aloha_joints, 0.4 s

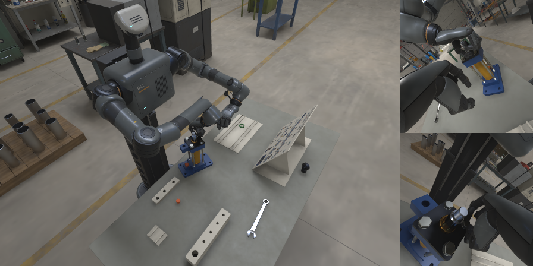R joints 78 28 -83 108 117 -74 -83, 303 80 984, -2 0 -100, -99 16 2, 0, tips 12 38 104, 25 55 108, 6 45 63, -14 43 56. L joints -12 52 2 126 101 -79 -65, 375 220 977, 1 -27 -96, -2 96 -27, 13, tips 17 -25 123, 25 -67 125, 6 -44 74, -13 -40 67. Torso joints 758. Base. Camera 884 -540 1839, -48 53 -70, 78 63 -6
[-0.214, 0.910, 0.043, 2.203, 1.760, -1.370, -1.133, 0.14, 0.017, -0.025, 0.123, 0.025, -0.067, 0.125, 0.006, -0.044, 0.074, -0.013, -0.040, 0.067, 1.367, 0.480, -1.443, 1.894, 2.038, -1.287, -1.445, 0.00, 0.012, 0.038, 0.104, 0.025, 0.055, 0.108, 0.006, 0.045, 0.063, -0.014, 0.043, 0.056, 0.758, 0.000, 0.000, 0.000]

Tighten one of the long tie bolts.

[-0.209, 0.910, 0.040, 2.197, 1.761, -1.372, -1.134, 0.14, 0.017, -0.025, 0.123, 0.025, -0.067, 0.125, 0.006, -0.044, 0.075, -0.014, -0.040, 0.066, 1.360, 0.475, -1.443, 1.875, 2.048, -1.291, -1.447, 0.00, 0.020, 0.056, 0.096, 0.023, 0.035, 0.095, 0.006, 0.045, 0.063, -0.013, 0.042, 0.056, 0.758, 0.000, 0.000, 0.000]
